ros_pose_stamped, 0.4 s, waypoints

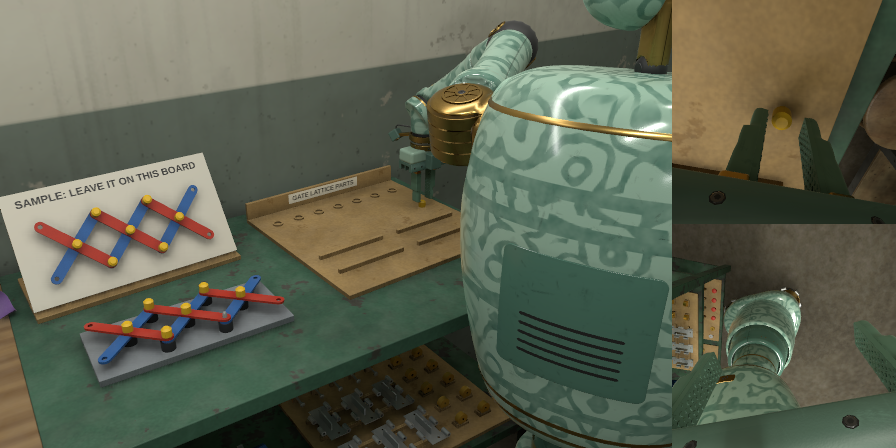R 344 -201 332, 0 0 -100, 0 -100 0, 110. L 462 507 39, 0 0 -100, 93 -37 0, 27. Base. Camera -804 -140 628, 74 53 -42, 57 -82 -3
right_pose: {position: {x: 0.3444, y: -0.2011, z: 0.3315}, orientation: {x: 1.000, y: 0.000, z: -0.001, w: 0.000}}
right_gripper: {position: 0.1100}
left_pose: {position: {x: 0.4616, y: 0.5073, z: 0.0390}, orientation: {x: 0.829, y: 0.560, z: -0.002, w: 0.001}}
left_gripper: {position: 0.0274}
base: {forward: 0.0000, left: 0.0000, turn_left: 0.000}

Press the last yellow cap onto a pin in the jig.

right_pose: {position: {x: 0.3442, y: -0.2005, z: 0.3312}, orientation: {x: 1.000, y: 0.000, z: -0.001, w: 0.000}}
left_pose: {position: {x: 0.4616, y: 0.5069, z: 0.0255}, orientation: {x: 0.831, y: 0.557, z: -0.001, w: 0.001}}
